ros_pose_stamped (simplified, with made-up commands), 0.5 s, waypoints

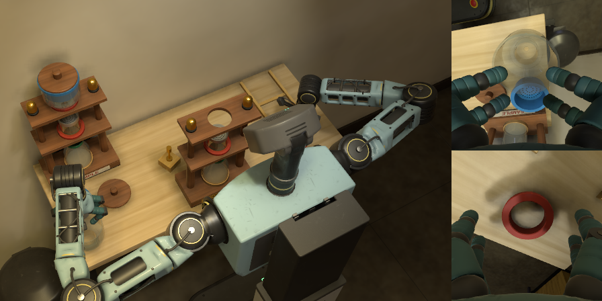R 342 -308 52, 0 0 -100, 50 -87 0, 112, tips 19 -65 131, 19 65 131, -19 64 131, -19 -65 132. L 327 420 142, -1 0 -100, 17 98 0, 38, tips 19 27 111, 19 -27 112, -19 -27 111, -19 27 111. Camera -500 546 1671, 46 -32 -83, -50 -87 6
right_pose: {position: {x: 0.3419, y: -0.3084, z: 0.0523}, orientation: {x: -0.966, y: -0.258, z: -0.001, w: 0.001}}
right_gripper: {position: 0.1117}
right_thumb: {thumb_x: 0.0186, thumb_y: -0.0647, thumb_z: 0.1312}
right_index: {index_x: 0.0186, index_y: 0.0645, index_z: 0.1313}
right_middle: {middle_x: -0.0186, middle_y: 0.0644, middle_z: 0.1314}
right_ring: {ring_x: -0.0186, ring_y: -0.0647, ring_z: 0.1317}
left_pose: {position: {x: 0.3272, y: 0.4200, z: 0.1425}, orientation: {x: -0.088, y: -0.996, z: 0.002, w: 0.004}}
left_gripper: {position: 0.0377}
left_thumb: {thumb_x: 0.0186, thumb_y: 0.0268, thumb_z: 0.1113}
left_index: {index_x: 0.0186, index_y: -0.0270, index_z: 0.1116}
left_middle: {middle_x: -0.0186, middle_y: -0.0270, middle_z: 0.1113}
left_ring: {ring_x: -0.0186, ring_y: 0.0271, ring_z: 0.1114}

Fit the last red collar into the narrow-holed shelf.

right_pose: {position: {x: 0.3431, y: -0.3087, z: 0.0223}, orientation: {x: -0.964, y: -0.265, z: 0.000, w: -0.001}}
right_gripper: {position: 0.0624}
right_thumb: {thumb_x: 0.0186, thumb_y: -0.0378, thumb_z: 0.1320}
right_index: {index_x: 0.0186, index_y: 0.0300, index_z: 0.1323}
right_middle: {middle_x: -0.0186, middle_y: 0.0295, middle_z: 0.1324}
right_ring: {ring_x: -0.0186, ring_y: -0.0308, ring_z: 0.1326}
left_pose: {position: {x: 0.3278, y: 0.4203, z: 0.1430}, orientation: {x: -0.087, y: -0.996, z: 0.002, w: 0.004}}
left_gripper: {position: 0.0378}
left_thumb: {thumb_x: 0.0186, thumb_y: 0.0268, thumb_z: 0.1116}
left_index: {index_x: 0.0186, index_y: -0.0272, index_z: 0.1117}
left_middle: {middle_x: -0.0186, middle_y: -0.0276, middle_z: 0.1112}
left_ring: {ring_x: -0.0186, ring_y: 0.0277, ring_z: 0.1113}
